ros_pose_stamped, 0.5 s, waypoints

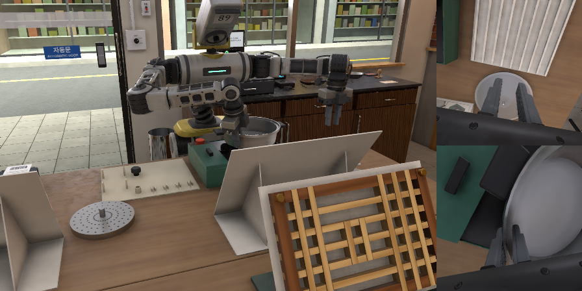R 395 -17 127, -22 22 -95, -66 68 31, 10. L 432 334 174, -1 0 -100, 1 100 0, 24. Base. Camera 1477 -443 564, -89 29 -36, 31 95 -1
right_pose: {position: {x: 0.3953, y: -0.0166, z: 0.1267}, orientation: {x: 0.373, y: -0.914, z: -0.148, w: 0.060}}
right_gripper: {position: 0.0102}
left_pose: {position: {x: 0.4320, y: 0.3335, z: 0.1736}, orientation: {x: -0.007, y: -1.000, z: -0.001, w: 0.003}}
left_gripper: {position: 0.0238}
base: {forward: 0.0000, left: 0.0000, turn_left: 0.000}

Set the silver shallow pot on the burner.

right_pose: {position: {x: 0.3933, y: -0.0158, z: 0.1255}, orientation: {x: 0.373, y: -0.912, z: -0.156, w: 0.064}}
right_gripper: {position: 0.0000}
left_pose: {position: {x: 0.4318, y: 0.3335, z: 0.1738}, orientation: {x: -0.007, y: -1.000, z: -0.001, w: 0.003}}
